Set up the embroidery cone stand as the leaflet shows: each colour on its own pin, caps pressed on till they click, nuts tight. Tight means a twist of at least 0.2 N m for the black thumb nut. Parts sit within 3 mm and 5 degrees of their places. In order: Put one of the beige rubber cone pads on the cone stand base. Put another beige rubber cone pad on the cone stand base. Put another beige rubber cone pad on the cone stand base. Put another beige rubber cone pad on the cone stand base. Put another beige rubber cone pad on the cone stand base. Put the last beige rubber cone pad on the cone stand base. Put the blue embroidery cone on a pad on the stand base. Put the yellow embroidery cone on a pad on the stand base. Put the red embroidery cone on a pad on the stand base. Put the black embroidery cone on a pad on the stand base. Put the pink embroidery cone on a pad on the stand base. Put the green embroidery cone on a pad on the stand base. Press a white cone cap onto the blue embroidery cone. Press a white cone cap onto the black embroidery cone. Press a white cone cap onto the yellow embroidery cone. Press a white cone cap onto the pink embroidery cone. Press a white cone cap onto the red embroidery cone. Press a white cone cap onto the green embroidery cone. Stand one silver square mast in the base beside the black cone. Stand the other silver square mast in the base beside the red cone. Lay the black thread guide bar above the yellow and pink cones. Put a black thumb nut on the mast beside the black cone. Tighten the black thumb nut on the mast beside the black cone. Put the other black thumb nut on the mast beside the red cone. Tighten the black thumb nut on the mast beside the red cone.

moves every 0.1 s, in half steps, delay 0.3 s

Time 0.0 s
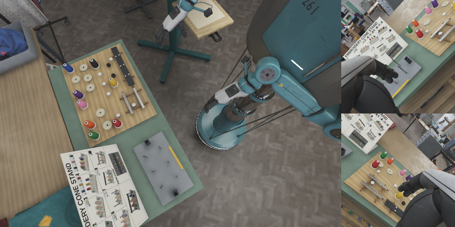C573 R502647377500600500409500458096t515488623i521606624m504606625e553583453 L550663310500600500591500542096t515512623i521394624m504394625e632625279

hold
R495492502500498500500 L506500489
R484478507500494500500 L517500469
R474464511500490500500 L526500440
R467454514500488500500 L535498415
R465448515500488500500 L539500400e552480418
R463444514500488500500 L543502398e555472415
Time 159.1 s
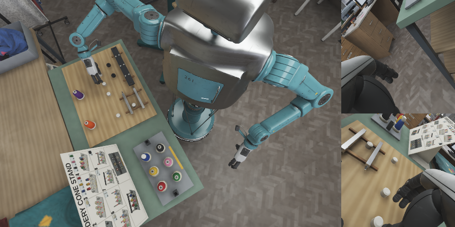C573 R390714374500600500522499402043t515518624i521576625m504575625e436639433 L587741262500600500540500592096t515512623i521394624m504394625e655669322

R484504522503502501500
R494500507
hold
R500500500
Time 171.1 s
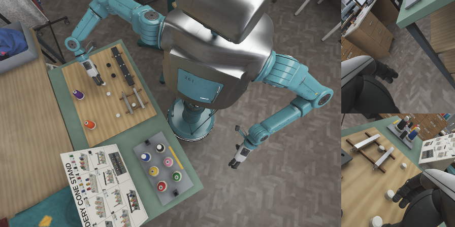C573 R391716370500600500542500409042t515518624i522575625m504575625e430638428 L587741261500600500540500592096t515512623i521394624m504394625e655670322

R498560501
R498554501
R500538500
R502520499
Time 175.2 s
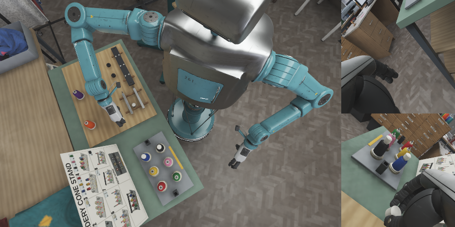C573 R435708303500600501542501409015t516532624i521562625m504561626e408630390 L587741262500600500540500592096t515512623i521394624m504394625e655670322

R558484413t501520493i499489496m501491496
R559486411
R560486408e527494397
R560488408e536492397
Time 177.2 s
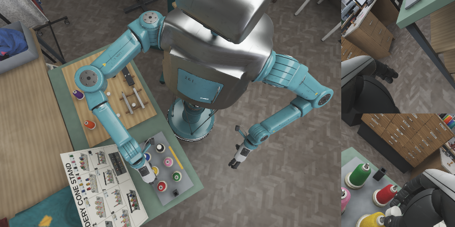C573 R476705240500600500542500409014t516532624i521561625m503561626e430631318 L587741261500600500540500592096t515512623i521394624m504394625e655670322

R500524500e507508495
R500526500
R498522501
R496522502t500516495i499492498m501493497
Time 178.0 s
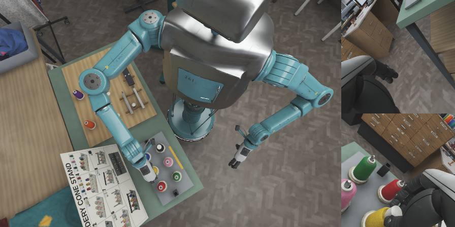C573 R476712240500600499542499409014t516531624i521561624m504560625e431635318 L587741262500600500540500592096t515512623i521394624m504394625e655670322

R497502499
hold
R497502499
hold
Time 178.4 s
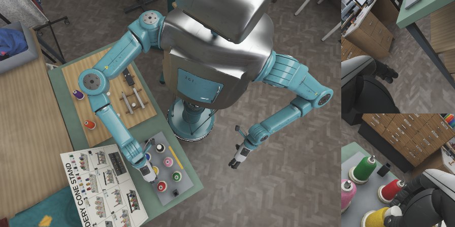C573 R476712240500600500542500409014t516532624i521561625m504560625e431635318 L587741262500600500540500592096t515512623i521394624m504394625e655670322

hold
R496500502500498500500t500510497i500495498m500496498
R498500501500496500500t500499500i500499500m500499500
R498500501500494500500i500501500m500501500
R498500501500494500500t500498500i500501500m500502500
R498500501501494502500t500498500i500502500m500502500
R498498501501494502500t500497500i500502500m500503500
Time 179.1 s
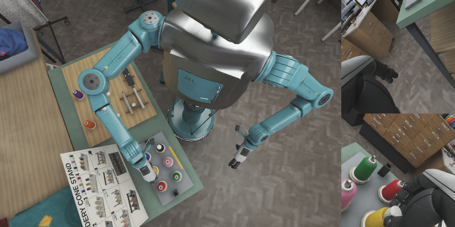C573 R476711240500600500544500410015t517531624i521562625m503561625e431635318 L587741261500600500540500592096t515512623i521394624m504394625e655670322

R498484501t499492500i500509500m501511500
R497464503t499490500i499515500m501513500
R491442515m501510500
R481436532i500504500m500504500e466454532
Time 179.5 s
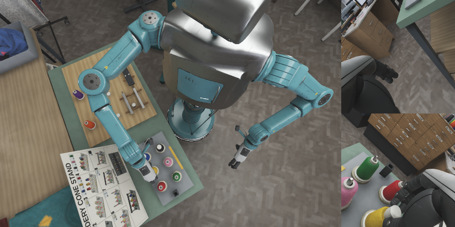C573 R476711240499600500548500412022t516527625i521565625m503564625e431635318 L587741261500600500540500592096t515512623i521394624m504394625e655670322

R462458558e453462551
R447488582e441480574
R439508590e442496582
R438516588e448502586
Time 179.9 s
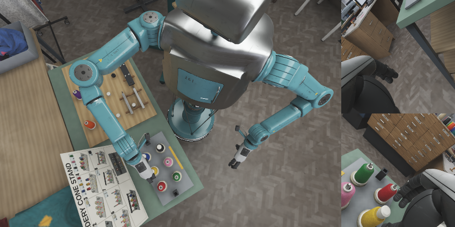C573 R474701243499600500548500412043t515519624i521578625m504576625e426629322 L587741261500600500540500592096t515512623i521394624m504394625e655670322

R439518590e453504593
R440516592502500499500e458504599
R440514592e467504600
R439514590
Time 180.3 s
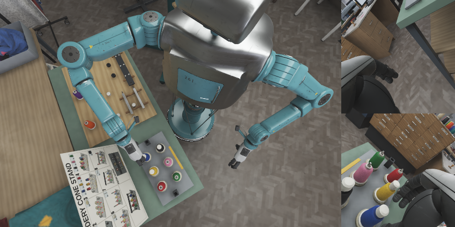C573 R460701263499600499548500412042t515518624i521576625m504576625e415626339 L587741261500600500540500592096t515512623i521394624m504394625e655670322

R439516590
R439516590
R440514592502498499500
R441514596
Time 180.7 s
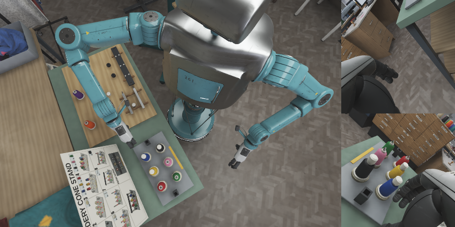C573 R447704283500600499548500412042t515518624i521576625m504576625e407627361 L587741261500600500540500592096t515512623i521394624m504394625e655669322

R442514593502496499500
R442514591
R438516588501496502500
R436516587
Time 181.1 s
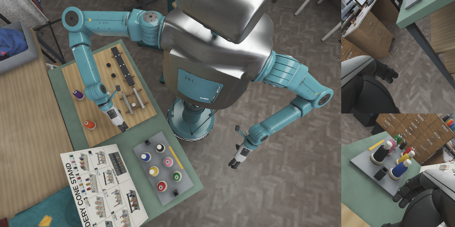C573 R435707303500600500549500413042t515518624i521576625m504576625e407630384 L587741261500600500540500592096t515512623i521394624m504394625e655670322

R436516587500496500500e533508571
R435514590e533512566
R436514589e534514557
R436514589503496501500
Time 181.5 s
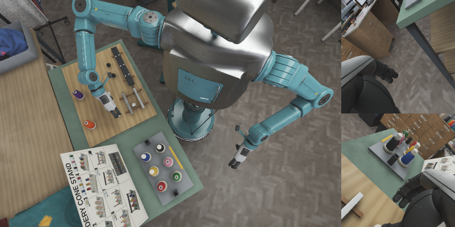C573 R422710322500600500551500414042t515518624i521576625m504576625e412631403 L587741261500600500540500592096t515512623i521394624m504394625e655670322

R437514586
R441514580
R456512563500498500500
R471508543
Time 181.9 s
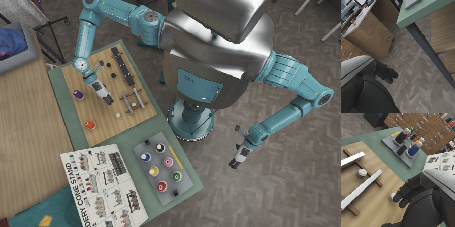C573 R409713341500600500553500415042t515518624i521576625m504576625e419633416 L587741262500600500540500592096t515512623i521394624m504394625e655670322

R484506522
hold
hold
hold
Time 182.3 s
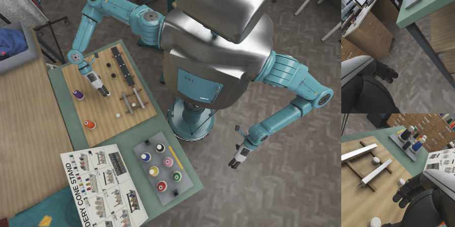C573 R400715353500600499554499416042t515518624i521576625m504576625e423635420 L587741261500600500540500592096t515512623i521394624m504394625e655670322

hold
R502516499
R502534499501500502500
R501550497
R501558497e477498467
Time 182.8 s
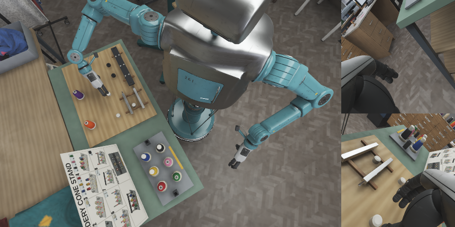C573 R400715353500600500553500416042t515518624i521576625m504576625e423635420 L587741261500600500540500592096t515512623i521394624m504394625e655670322

R500552500e476496465
R499538503e481492471
R499520503
hold
